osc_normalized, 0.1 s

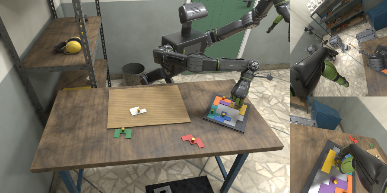R 574 -64 923, 3 0 -100, 37 -93 1, 4, tips 16 37 123, 23 54 124, 6 59 125, -10 43 56, -22 41 51. L 533 153 1264, 0 -1 -100, -100 0 0, 96, tips 15 12 123, 21 -106 124, 4 -106 125, -13 -107 122, -28 -104 102. Base. Camera 989 -946 1687, -64 41 -64, 54 84 -1

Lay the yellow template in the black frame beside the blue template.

[0.002, 0.001, -0.012, 0.003, 0.003, -0.008, 1.00, 0.000, 0.000, 0.000, 0.000, 0.000, 0.000, 0.000, 0.000, 0.000, 0.000, 0.000, 0.000, 0.000, 0.000, 0.000, 0.000, -0.005, 0.001, 0.000, 0.000, 0.000, -1.00, 0.000, 0.000, 0.000, 0.000, 0.000, 0.000, 0.000, 0.000, 0.000, 0.000, 0.000, 0.000, 0.000, 0.000, 0.000, 0.000, 0.000, 0.000]
